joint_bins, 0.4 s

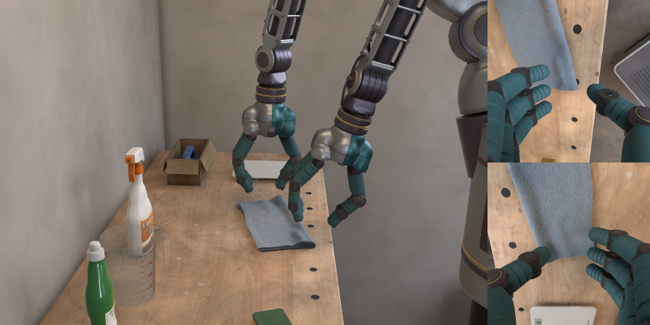R joints 46 26 -24 122 20 13 -46, 259 -683 99, 6 -3 -100, 77 -64 6, 64, tips 0 -47 231, 37 46 234, 0 46 234, -37 46 234. L joints -74 68 -7 110 -51 7 75, 295 -444 92, 19 -23 -95, -67 68 -30, 64, tips 0 47 232, 37 -45 235, 0 -45 235, -37 -45 235. Torso joints 278. Camera 1315 472 699, -61 -72 -33, -76 65 0

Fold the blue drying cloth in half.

76 146 83 111 139 153 228 82 128 127 128 128 128 128 128 128 128 128 128 128 160 129 172 113 109 174 53 81 128 128 128 128 128 128 128 128 128 128 128 128 128
